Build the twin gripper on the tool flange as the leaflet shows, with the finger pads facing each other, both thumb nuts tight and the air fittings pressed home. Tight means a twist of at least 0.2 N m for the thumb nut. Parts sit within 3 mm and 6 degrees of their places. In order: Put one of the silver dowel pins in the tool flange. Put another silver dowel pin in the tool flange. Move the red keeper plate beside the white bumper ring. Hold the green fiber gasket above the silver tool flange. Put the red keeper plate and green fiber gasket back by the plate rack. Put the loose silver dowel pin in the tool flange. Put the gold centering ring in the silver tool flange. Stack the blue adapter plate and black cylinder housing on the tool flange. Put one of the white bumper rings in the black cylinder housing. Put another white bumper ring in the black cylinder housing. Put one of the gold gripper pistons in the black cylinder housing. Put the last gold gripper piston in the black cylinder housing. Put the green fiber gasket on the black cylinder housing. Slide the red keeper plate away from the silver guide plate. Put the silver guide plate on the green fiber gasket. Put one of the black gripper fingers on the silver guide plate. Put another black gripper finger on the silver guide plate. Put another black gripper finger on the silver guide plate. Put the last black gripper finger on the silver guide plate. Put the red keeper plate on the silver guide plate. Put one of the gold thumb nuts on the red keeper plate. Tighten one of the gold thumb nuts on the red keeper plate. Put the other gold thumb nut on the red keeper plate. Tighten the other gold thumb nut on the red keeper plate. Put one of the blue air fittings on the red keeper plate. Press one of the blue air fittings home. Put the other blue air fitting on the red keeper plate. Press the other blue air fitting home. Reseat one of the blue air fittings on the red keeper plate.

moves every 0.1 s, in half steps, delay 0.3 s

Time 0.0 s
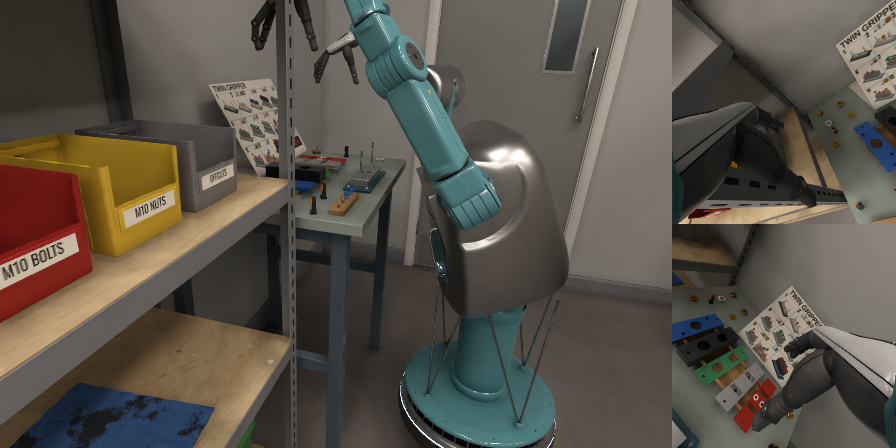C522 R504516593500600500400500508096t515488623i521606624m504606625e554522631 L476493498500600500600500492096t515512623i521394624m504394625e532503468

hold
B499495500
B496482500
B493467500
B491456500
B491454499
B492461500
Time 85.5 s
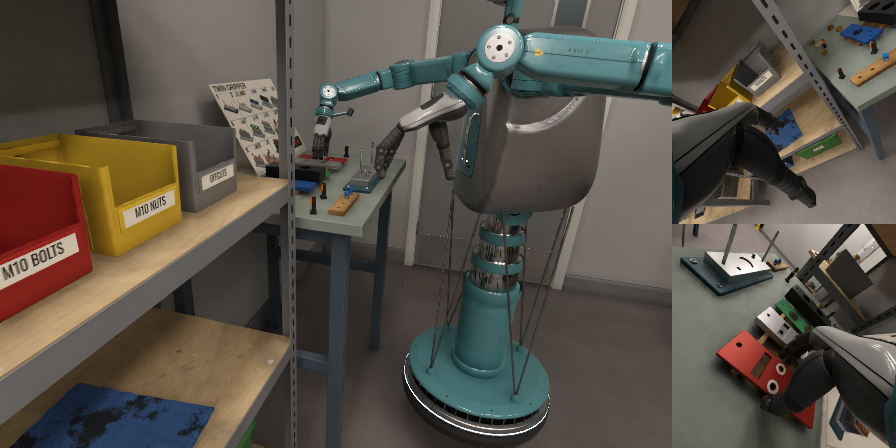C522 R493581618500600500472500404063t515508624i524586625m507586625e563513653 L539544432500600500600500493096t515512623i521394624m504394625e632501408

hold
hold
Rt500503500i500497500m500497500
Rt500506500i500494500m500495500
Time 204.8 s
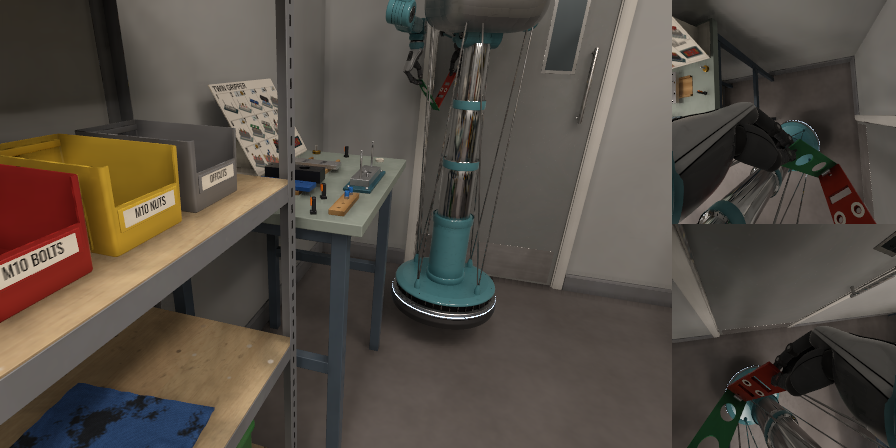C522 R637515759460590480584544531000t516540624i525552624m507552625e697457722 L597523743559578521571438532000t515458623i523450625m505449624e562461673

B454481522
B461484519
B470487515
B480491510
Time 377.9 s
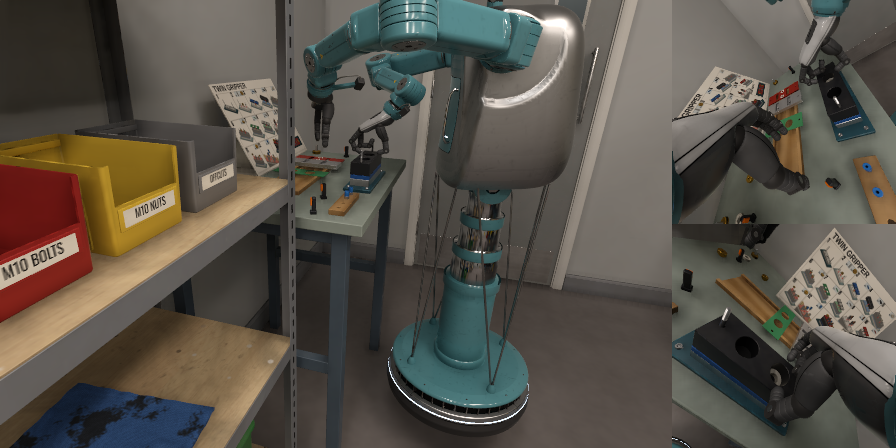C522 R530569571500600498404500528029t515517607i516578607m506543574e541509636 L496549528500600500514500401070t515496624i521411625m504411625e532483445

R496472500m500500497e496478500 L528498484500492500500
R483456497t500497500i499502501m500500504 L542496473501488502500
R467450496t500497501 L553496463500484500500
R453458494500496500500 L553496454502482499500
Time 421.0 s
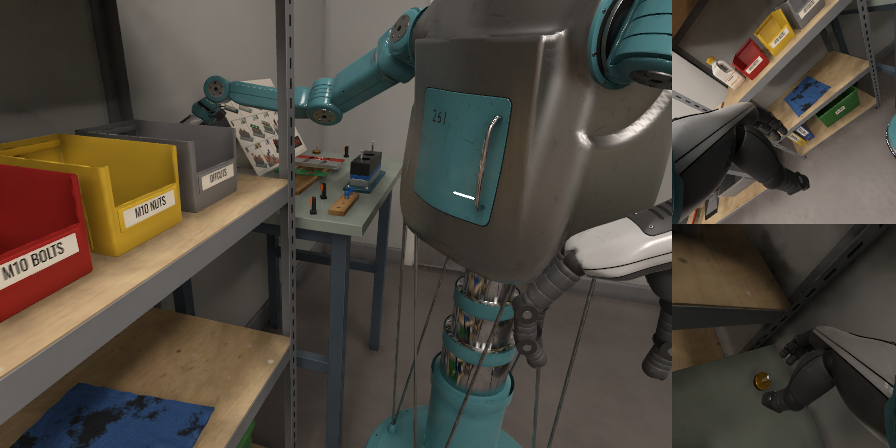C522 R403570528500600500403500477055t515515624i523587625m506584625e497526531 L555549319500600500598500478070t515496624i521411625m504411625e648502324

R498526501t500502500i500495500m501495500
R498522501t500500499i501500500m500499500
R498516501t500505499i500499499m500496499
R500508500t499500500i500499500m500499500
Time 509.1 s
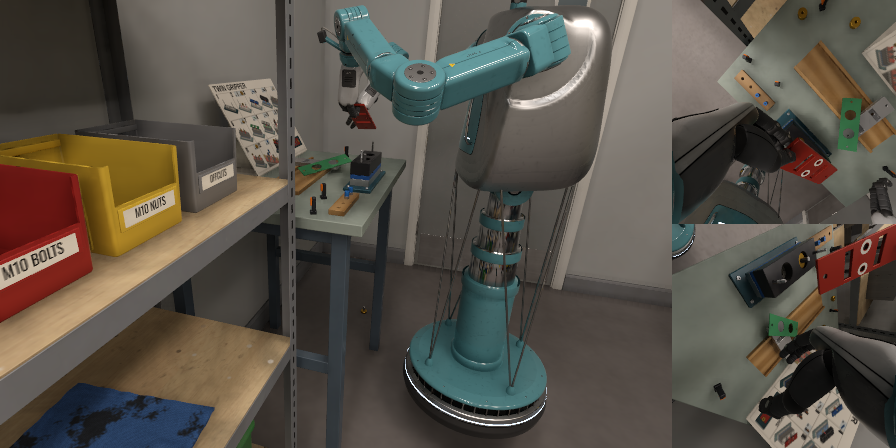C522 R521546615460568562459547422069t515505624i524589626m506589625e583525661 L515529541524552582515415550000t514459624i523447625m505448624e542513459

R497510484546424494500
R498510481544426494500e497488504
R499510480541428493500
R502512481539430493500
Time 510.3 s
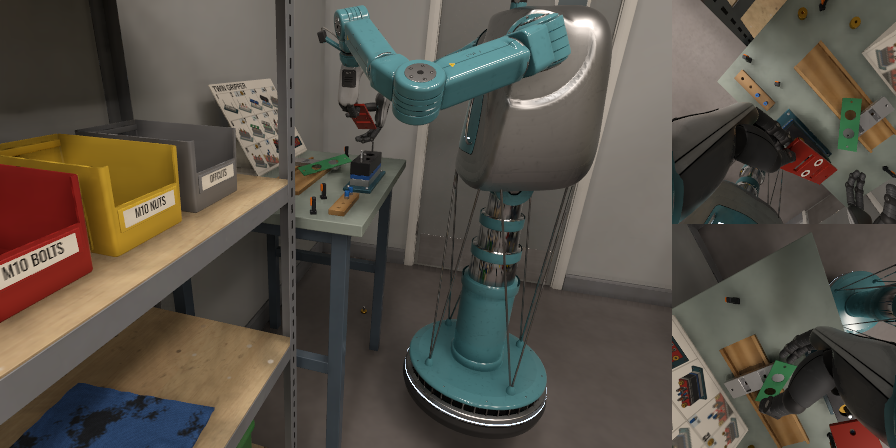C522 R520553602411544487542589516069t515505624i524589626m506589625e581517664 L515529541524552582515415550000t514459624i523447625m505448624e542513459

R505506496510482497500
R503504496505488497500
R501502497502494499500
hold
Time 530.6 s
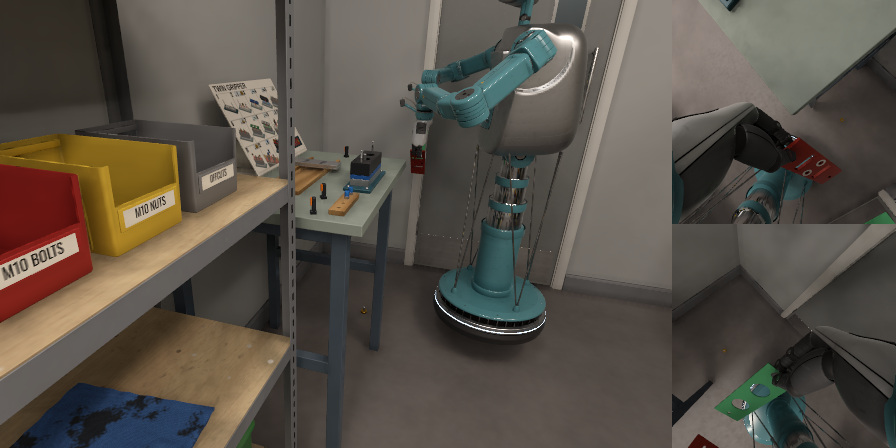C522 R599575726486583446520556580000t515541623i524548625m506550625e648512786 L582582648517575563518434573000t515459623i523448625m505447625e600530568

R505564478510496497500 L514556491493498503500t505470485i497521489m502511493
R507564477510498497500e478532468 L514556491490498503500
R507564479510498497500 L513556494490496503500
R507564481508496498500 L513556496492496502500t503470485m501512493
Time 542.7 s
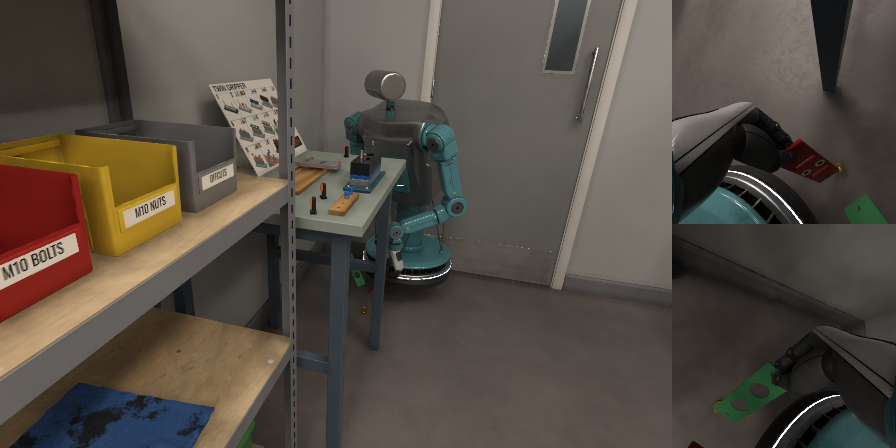C522 R524732730528591471437540566000t515541623i524548625m506550625e537648793 L569732684465586538441448562000t515460624i522449625m507448624e636647690

R495504476500468509500 L515508480
R496504473500468509500 L515510480i498516492
R496502473500468509500 L515510480
R499502474500468509500e480504485 L515510480
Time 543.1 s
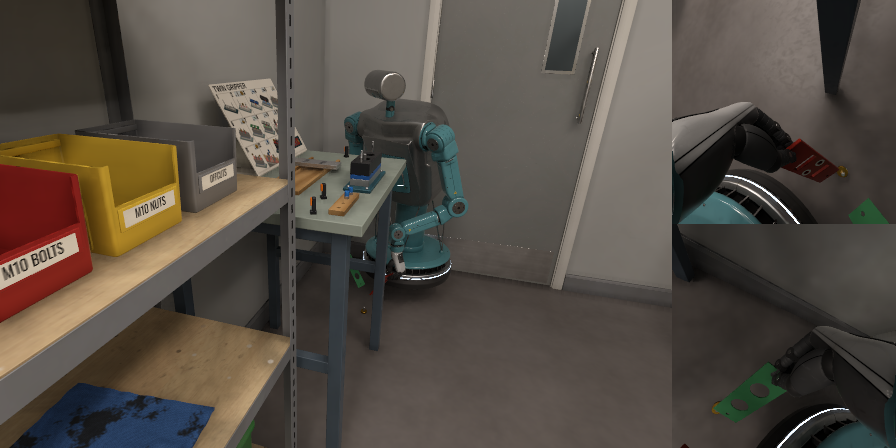C522 R523733727528593475426537556000t515541623i524548625m506550625e533649791 L571734681465586538441448562000t515460624i522449625m507448624e637647688

R499504474500468509500 L515512481
R501504475500468509500 L514512482
R501504475500468509500 L514514482t506469484i498518491m498516490
R501504475500470509500 L515516484
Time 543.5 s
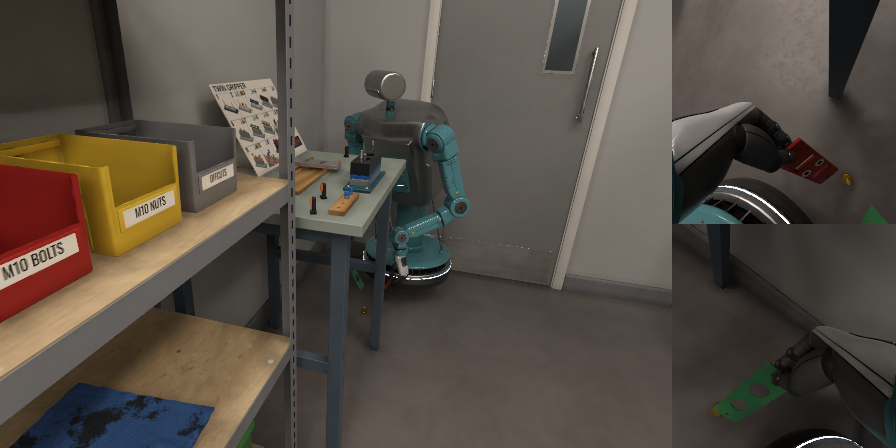C522 R522733722526595482412532536000t515541623i524548625m506550625e529650788 L574736677465586538441448562000t515460624i521448625m507449624e638646686

R503504474500470509500 L513516485i498517492
R505504473500468509500 L512518488t505469484i497513494m499514491
R506506475500468509500 L510520489
R506506475500468509500 L511522490
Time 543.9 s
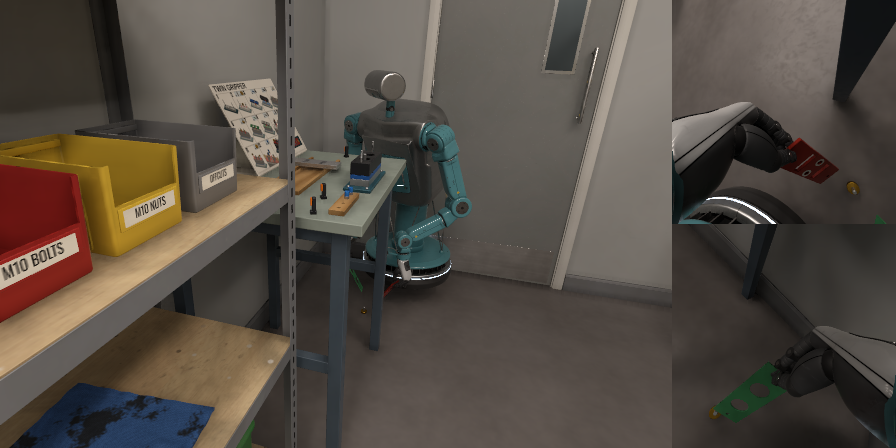C522 R522734716523597488404525514000t515541623i524548625m506550625e527651784 L577739673465586538441448562000t516460624i524448625m506448624e639646684

R504506476500468509500e485500483 L510522493t504469484i496511495m499515491
R507506477500468509500 L507522497i496509496
R507506477500470509500 L504518498
R509508478500470509500 L504514498i495511495m499514492
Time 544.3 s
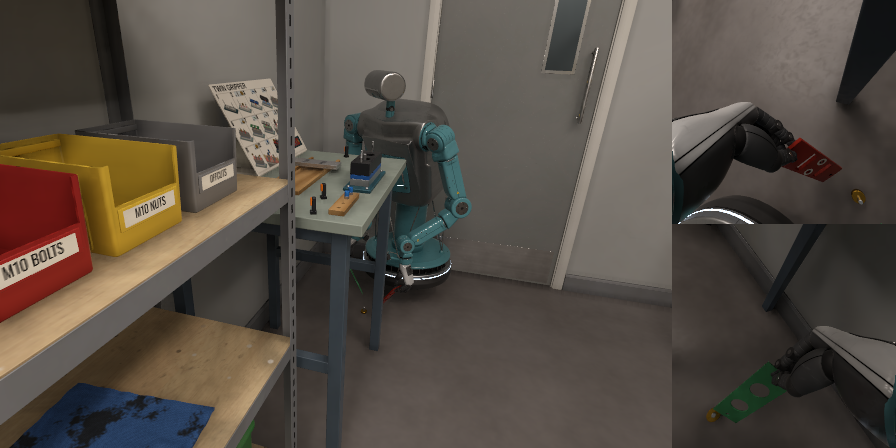C522 R523736711519598493402518490000t515541623i524548625m506550625e525651781 L579743670465586538441448562000t516460624i526449625m506448624e638646683

R511508477500468509500
R511508477500468509500 Li495513494m499515491
R509510478498468510500 Li496515493m497517489
R510512480500468509500
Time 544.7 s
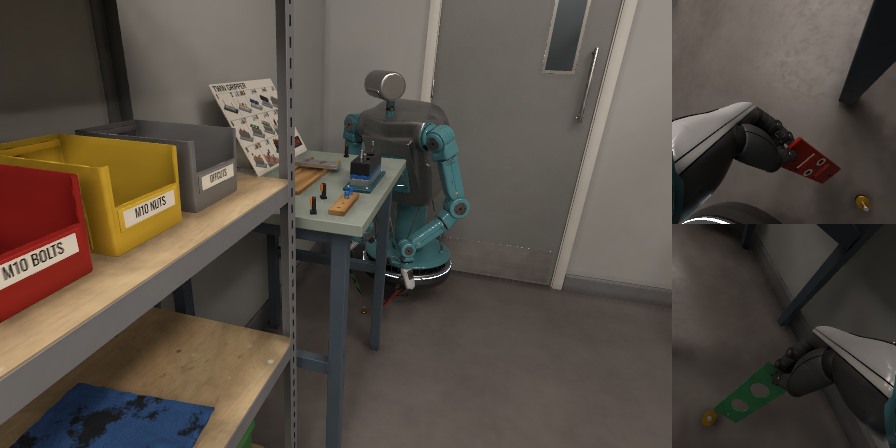C522 R524737706513599497406511468000t515541623i524548625m506550625e523651777 L581748670465586538441448562000t516459624i525447625m506448624e636647683

R511512481500468509500e490498478 Li496516492m499515491
R513512481500470509500 Li496515493m499513492
R511512481499478507500 Lt503470485i496516493m500512493
R512512483499488503500 Li497519491
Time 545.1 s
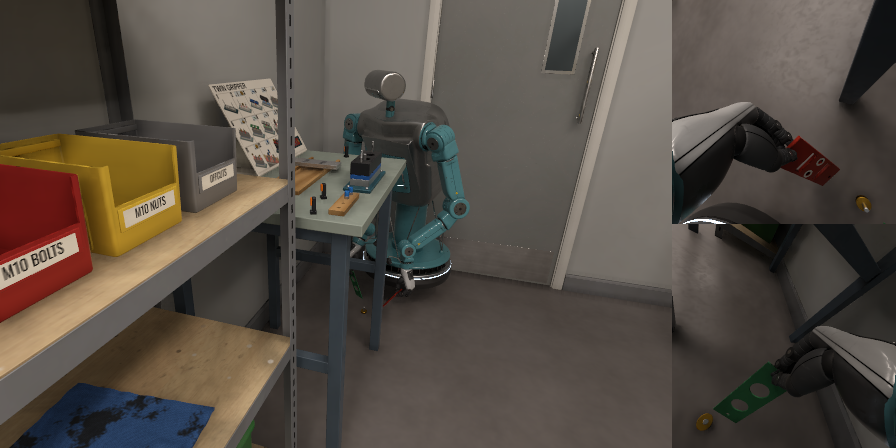C522 R526739701506600500416504446000t515541623i524548625m506550625e522651773 L581748670465586538441448562000t517459624i524447625m506449624e636647683

R510514484 L500500500i496517492m498515491
R510516484500498500500 Li497520491m500512493
R511520486 Lt502470485i496516493
R512520488 Lt502469484i495509496m499514492
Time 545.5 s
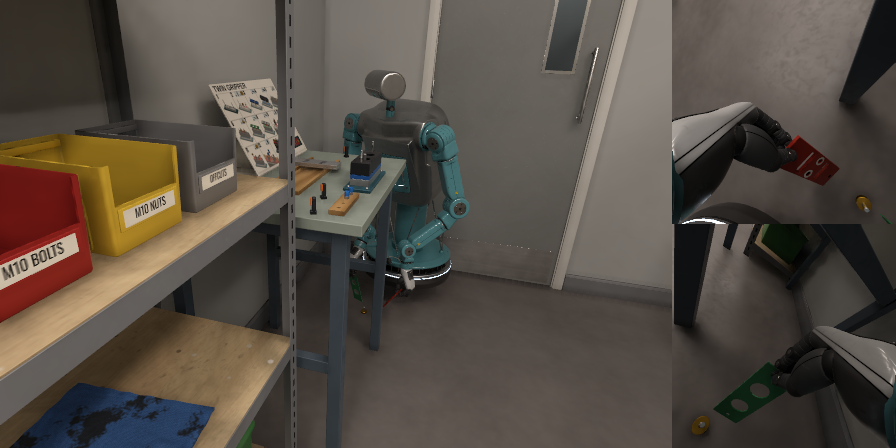C522 R529743697501600500427500432000t515541623i524548625m506550625e523650766 L581748670465586538441448562000t516459624i522446626m505449624e636647683

R509514491 Li496513494m501512493
R506510495e504498480 Li496516492
R504506498 Lt502471485i496515493m498516490
R500502500t505529485m498483488 Li496516492m500514492
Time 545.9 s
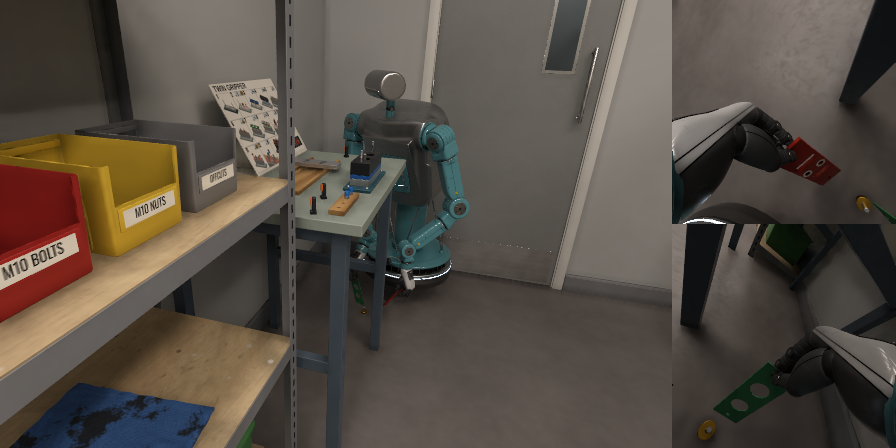C522 R531746694500600500427500432000t515541623i524548625m506550625e527650761 L581748670465586538441448562000t516459624i523447626m504448624e636647683

Li498521489m501512493
Li496516493m500514492
Li497519491m499515491
R501506502 Li496516493m497518489
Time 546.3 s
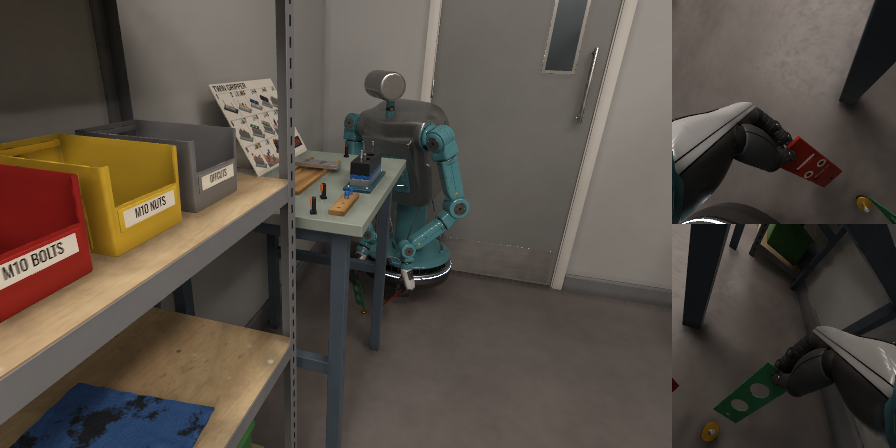C522 R532748693501600500427500432000t516541623i524548625m506549625e527650759 L581748670465586538441448562000t516459624i523447625m505448624e636647683

R502512504 Li496513494m499515492
R504518505e507496479 Li496516493m500513493
R507522505 Li497520490
R505520506 Lt501471485i497518491m497517489
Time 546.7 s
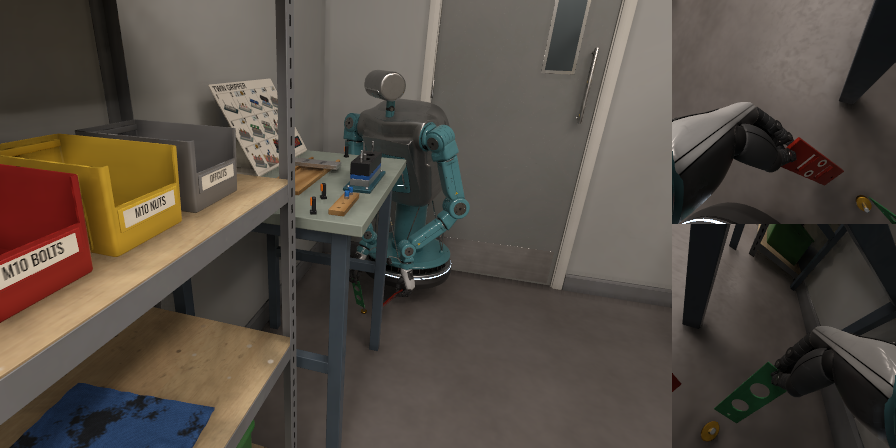C522 R532749694501600500427500432000t516541623i524548625m506549625e528649758 L581748670465586538441448562000t515459623i522447626m505448624e636647683

R508516507 Li498520490m496518489
R509512509 Li497517492m497517489
R508506507 L500500500501500502500i498520490m499513492
R508502507 Li497518492m500512493
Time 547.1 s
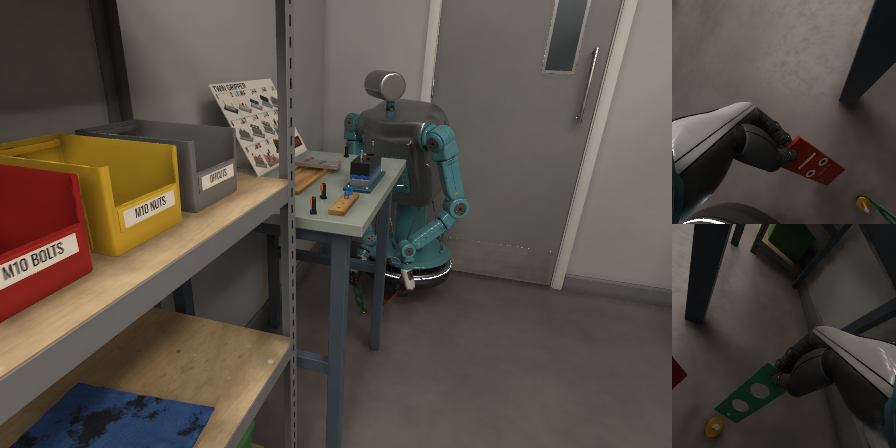C522 R533752695501600500427500432000t516541623i524548625m506549625e531648754 L581748670465586538441448562000t517459624i522448625m508448625e636647683

R508500507
R507500505 Li496514493
R507500505 Li496513494m503508496
R508500507 Lt500470485i496515493m504507496
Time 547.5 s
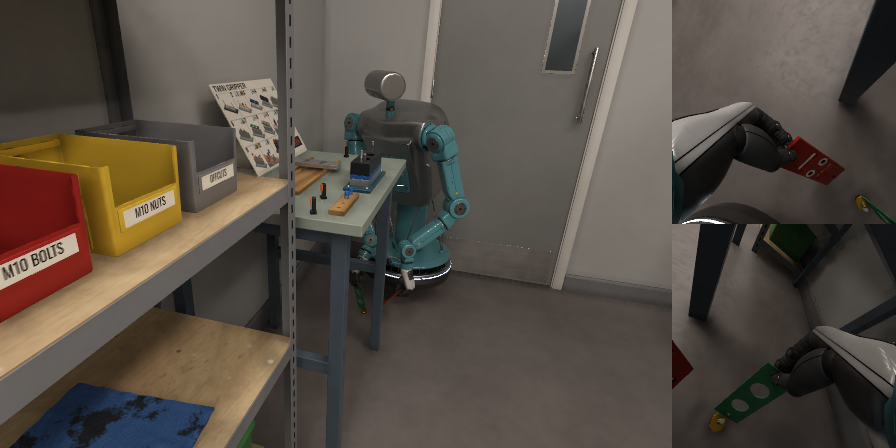C522 R535754697501600500427500432000t516541623i524548625m506549625e533648753 L581748670465585538441448562000t516459624i524448625m505448625e636647683

R508502507 Lt500471485i496518491m504508495
R507500505 Li495514493m501514492
R507498505 Lt500472486i494510496m499519490
R505498506 Li495510495m497521487
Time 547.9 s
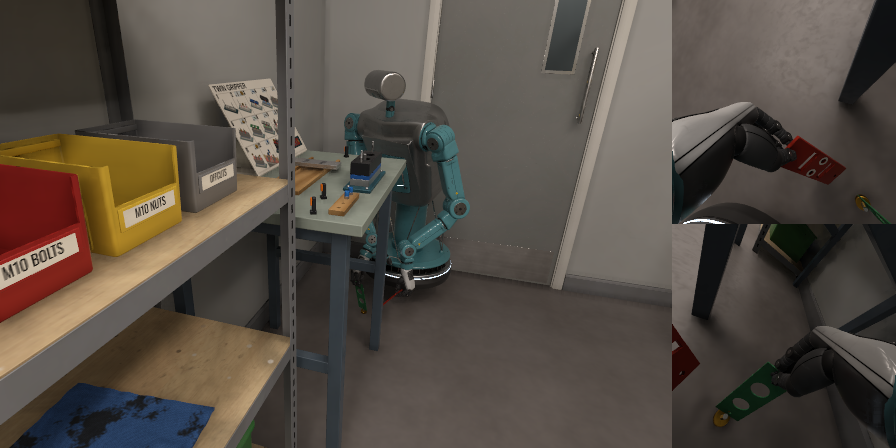C522 R537754698501600500427500432000t516541623i524548625m506549624e534648754 L581748670465585538441448562000t516458623i526448625m505446626e636647683

R505500506 Lt503473486i496513494m495522486
R505500506 Li496515493m497520488
R504498505 Lm499517490
R504498503 Lt504472486i497517492
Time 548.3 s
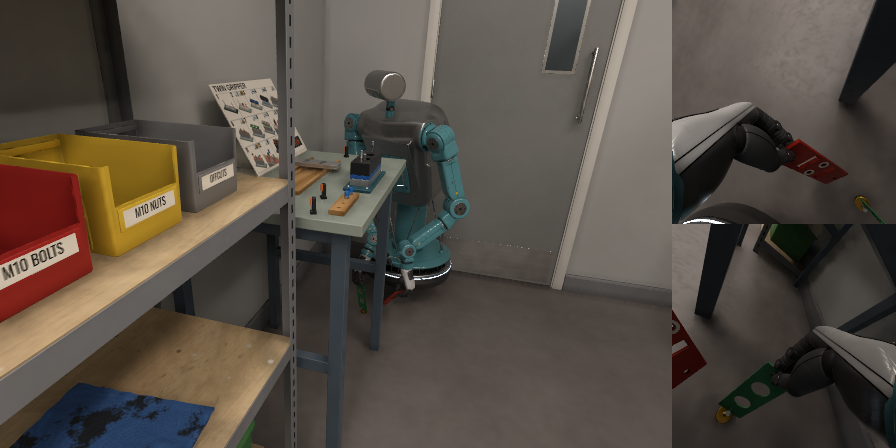C522 R538754699500600500427500432000t516541623i524548625m506549624e534649755 L581748670465585538441448562000t513458623i524448625m507446626e636647683

Li498520490
Li499522489
Li500523488
R499500498502500499500 Li498519491
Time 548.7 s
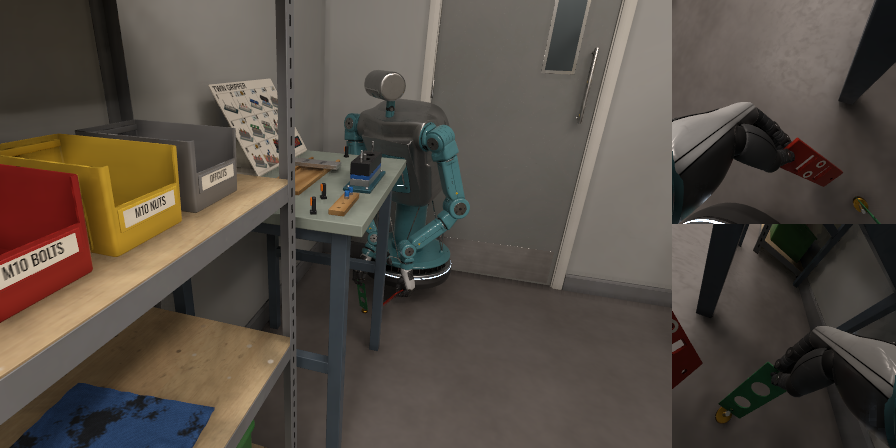C522 R539754700500600500427500432000t516541623i524548625m506549624e534649757 L581748670465585538441448562000t513458623i519447625m506447625e636647683

R499500494504500498500 L500502504500498500500i497515493
R497500488505500497500 L500504509500496500500
R491502486505502496500 L498506514500494500500
R482502486505504496500 L497508517500494500500i497517492
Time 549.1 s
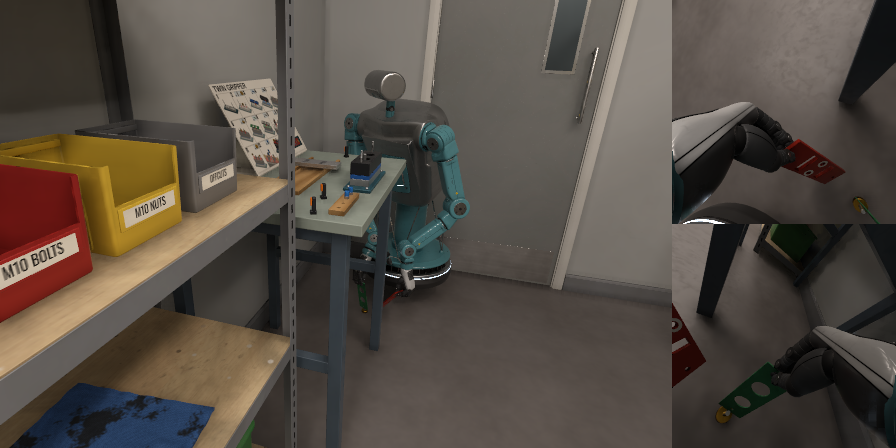C522 R539754700501600500427501432000t516541623i524548625m506549624e534649757 L581748670465585538441448562000t513459623i523449625m506447625e636647683

R477500489505510496500 L498510519498492501500
R476500492503518496500 L499510521498492501500i497516493
R475502494503520496500 L501510520500492500500i496511495
R476502496503520496500 L498510519500492500500
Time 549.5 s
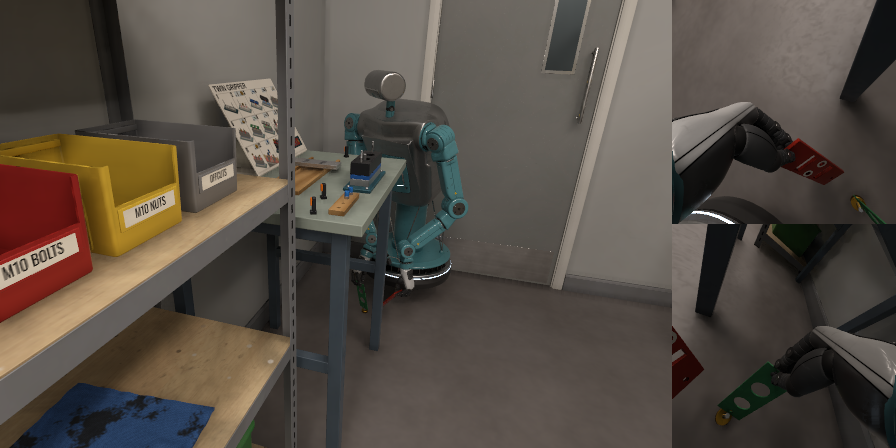C522 R537754698503600504426505433000t516541623i524548625m506549624e533648754 L580749673463585537439448559000t514459623i523448625m506447625e635647685

R479502503505520496500t504530485m498484490 L498510519500492500500t505472486i496515493
R486502507505520496500 L498510519500492500500i496513494
R486502509503520496500e489496490 L498512519500492500500t506472486i496515493
R486502509503520496500 L495512518500492500500i498520490
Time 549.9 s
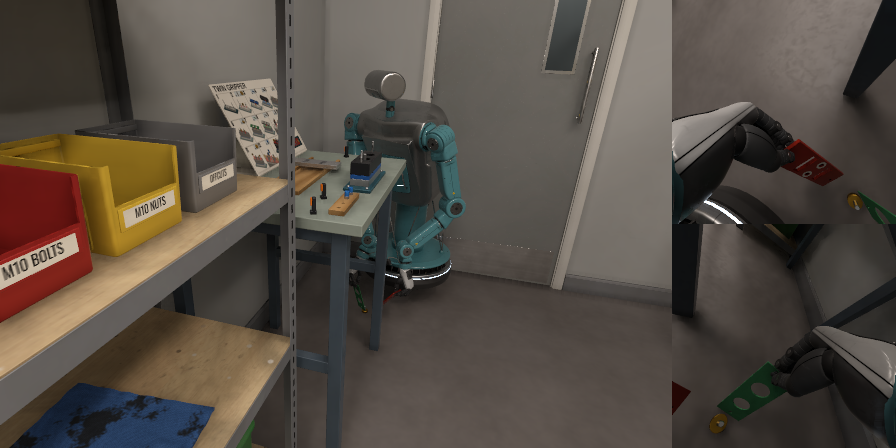C522 R532754696507600505418508444000t516541623i524548625m506549624e533647750 L580752677461586534435448556000t513459623i524448625m506447625e633648689

R485502510502520495500 L495510518500492500500i497518491
R489502510502520495500 L497510517500494500500i499521489
R487504511502520495500 L495512518500494500500i497515493
R486504513502520495500 L494512516500492500500i496511495
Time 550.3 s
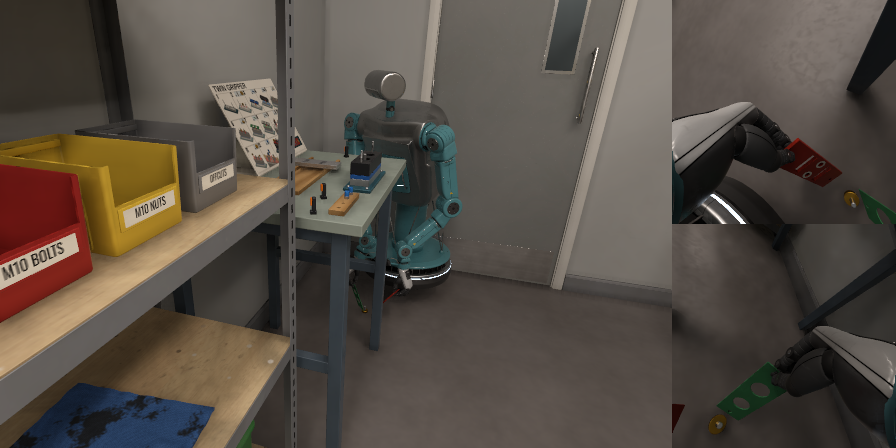C522 R529755698511599506410512457000t516541623i524548625m506549625e531646748 L579754681459586531432449552000t513459623i519447625m506447625e630649692

R486504513502520495500 L495512518500492500500
R489504514502520495500 L497512517499492498500t506470485i495505497m499517489
R489504514502520495500e486498498 L494512516499492498500i495511495
R488504517502520495500 L494512516498492501500t506471486i495514493m499516490
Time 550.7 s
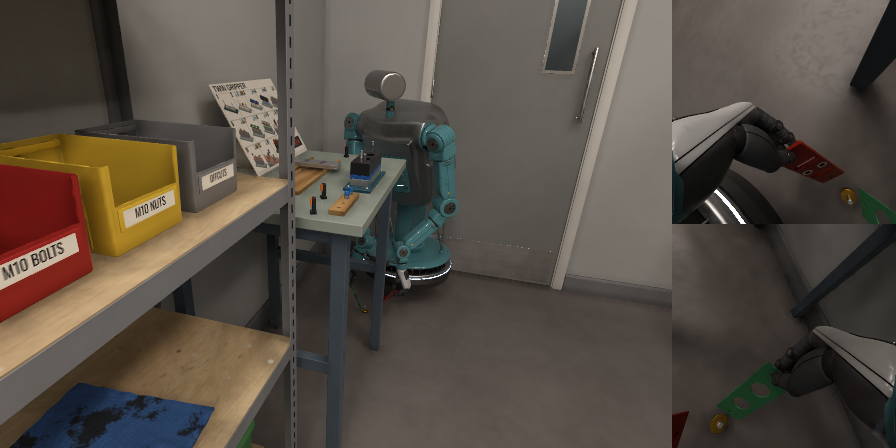C522 R526755700516599505406517472000t516541623i524548625m506549625e530647748 L578757684458586529429449548000t513460624i528450625m506447625e627649695

R487504515502518495500 L495512518498492501500
R493506517502520495500 L495510518500492500500t506472486i496518491
R493506517500520496500 L495512518500492500500i497520490
R493504519499520494500e482502509 L495512518500492500500
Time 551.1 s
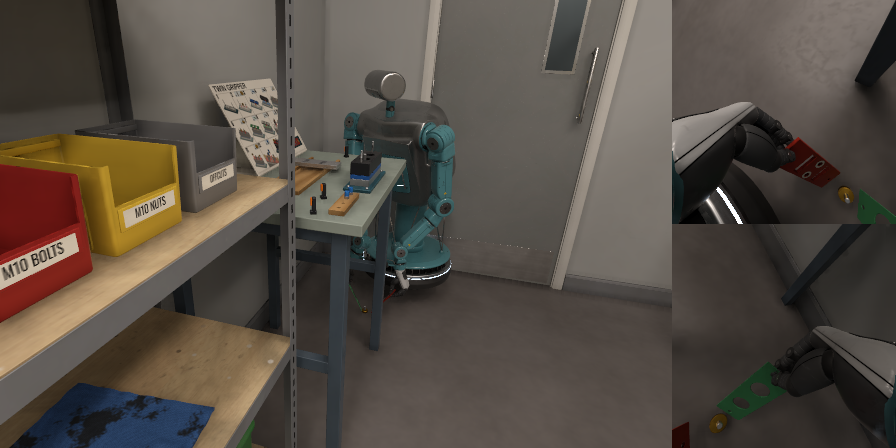C522 R524756704521598504403521487000t516541623i524548625m506549625e528647748 L577760688456586526426449544000t514458623i524446626m505447625e623650697

R492504520499520494500 L494512516500492500500
R493506517500518496500 L496512515500494500500t504472486i496517492m498517490e481502498
R496506515500516496500 L498510514500494500500
R498502510500512496500 L496506511500496500500i496516493
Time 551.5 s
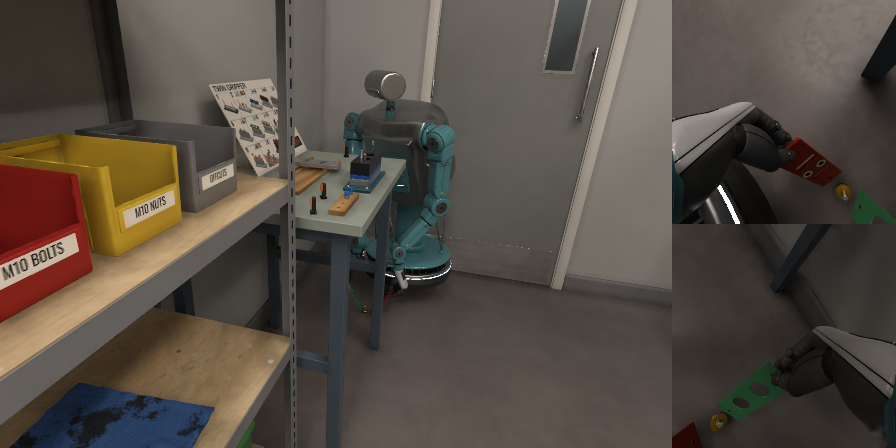C522 R522757707525597500403525501000t516541623i524548625m506549625e525647750 L576763692455586522423450540000t515459623i523447625m506447625e618650699

R498500505 Li495514494m498518489
Li495511495m497519488
Lt506471486i494508497
Li496515493m499517490
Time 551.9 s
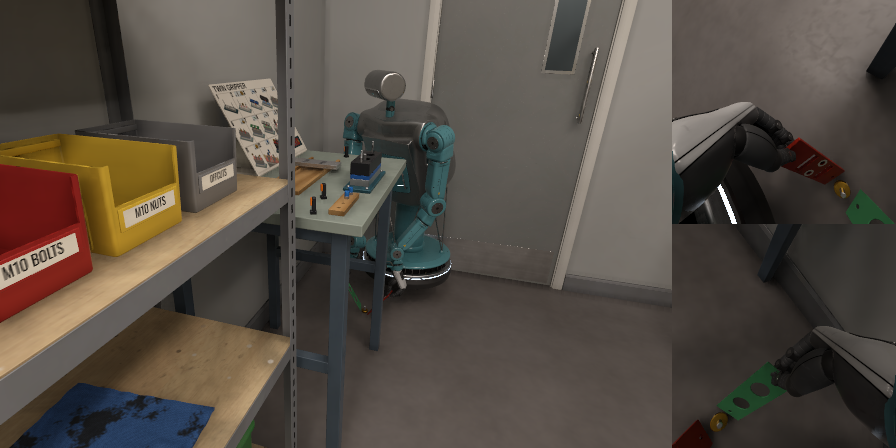C522 R521758710528596497405528513000t516541623i524548625m506549625e524647752 L575765695454587520422450536000t515459624i526448625m507447625e614650699

L500500500
Li494514493m498517489
R502500499 L497502499t505471485i493508496m499517489e500502491
R504500500 L496504497
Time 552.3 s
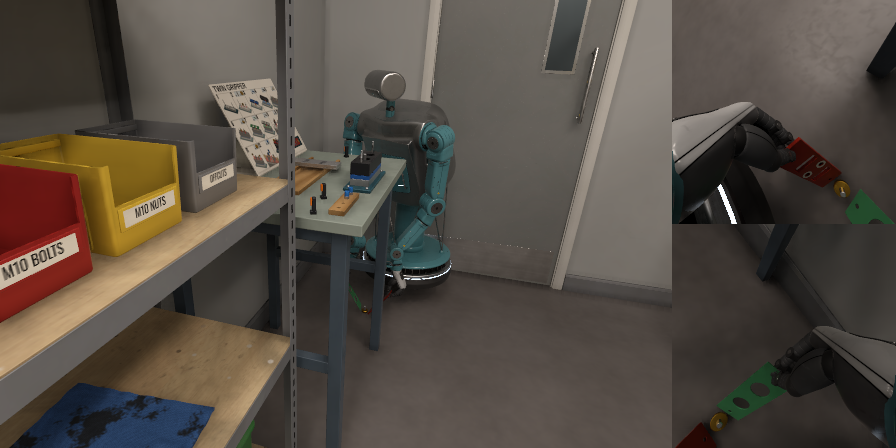C522 R521758711529596497405529513000t516541623i524548625m506549625e523648752 L575765695454587520421450536000t515459624i526447626m506447625e614650699

R509500500t503530484i494484492 L494504496t506471485i494515493
R510500497 L490504498t505472486i495518491m499516490e487502486
R510500497 L493504499i495521490m499515491
R509498500 L493504499t504474487i498524488
